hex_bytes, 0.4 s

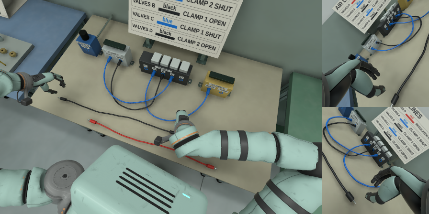R 68 596 165, 0 100 0, 14 0 99, 25, tips 13 21 105, 20 59 105, 5 58 105. L -429 593 318, 1 100 0, -54 1 -84, 25, tips 13 -21 104, 20 -58 105, 6 -58 105. Base. Camera 687, 0 93 37, 100 0 0

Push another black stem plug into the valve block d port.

8887848997FC7F7A48B0D8008008008008008008008008007168E08917F68175ACB15800800800800800800800800800800800800
